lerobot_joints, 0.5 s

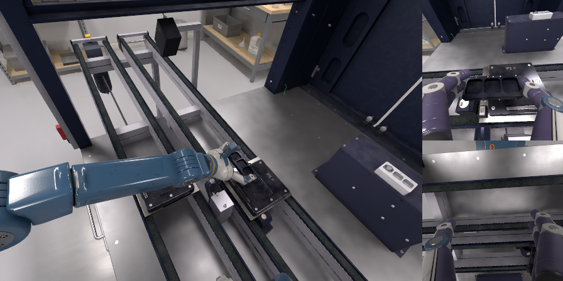R joints 141 -12 51 9 -88 -82, 632 -112 268, 0 0 -100, 1 100 0, 126, tips 0 -75 146, 12 74 147, -12 74 147. L joints 128 -4 57 -14 -10 100, 879 186 242, 88 1 -48, -5 -99 -11, 89, tips 0 56 146, 12 -46 147, -12 -55 146. Torso joints 576. Camera 549 -55 759, 42 52 -74, 85 -52 11
{"right_j1.pos": 141.0, "right_j2.pos": -12.0, "right_j3.pos": 51.2, "right_j4.pos": 9.1, "right_j5.pos": -87.9, "right_j6.pos": -82.0, "right_grip.pos": 100, "right_thumb_x.pos": 0.0, "right_thumb_y.pos": -74.9, "right_thumb_z.pos": 145.6, "right_index_x.pos": 11.5, "right_index_y.pos": 73.6, "right_index_z.pos": 146.7, "right_middle_x.pos": -11.5, "right_middle_y.pos": 73.6, "right_middle_z.pos": 146.7, "left_j1.pos": 128.3, "left_j2.pos": -4.4, "left_j3.pos": 56.6, "left_j4.pos": -13.5, "left_j5.pos": -9.6, "left_j6.pos": 100.4, "left_grip.pos": 71, "left_thumb_x.pos": 0.0, "left_thumb_y.pos": 55.7, "left_thumb_z.pos": 145.7, "left_index_x.pos": 11.5, "left_index_y.pos": -46.1, "left_index_z.pos": 146.9, "left_middle_x.pos": -11.5, "left_middle_y.pos": -55.3, "left_middle_z.pos": 146.4, "t1.pos": 576.0}

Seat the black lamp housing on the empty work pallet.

{"right_j1.pos": 141.1, "right_j2.pos": -12.0, "right_j3.pos": 51.3, "right_j4.pos": 9.1, "right_j5.pos": -87.9, "right_j6.pos": -82.0, "right_grip.pos": 100, "right_thumb_x.pos": 0.0, "right_thumb_y.pos": -74.9, "right_thumb_z.pos": 145.6, "right_index_x.pos": 11.5, "right_index_y.pos": 73.6, "right_index_z.pos": 146.8, "right_middle_x.pos": -11.5, "right_middle_y.pos": 73.6, "right_middle_z.pos": 146.8, "left_j1.pos": 136.9, "left_j2.pos": 2.0, "left_j3.pos": 72.7, "left_j4.pos": -5.6, "left_j5.pos": -1.3, "left_j6.pos": 87.0, "left_grip.pos": 59, "left_thumb_x.pos": 0.0, "left_thumb_y.pos": 49.2, "left_thumb_z.pos": 146.5, "left_index_x.pos": 11.5, "left_index_y.pos": -46.2, "left_index_z.pos": 147.0, "left_middle_x.pos": -11.5, "left_middle_y.pos": -45.6, "left_middle_z.pos": 147.4, "t1.pos": 576.0}
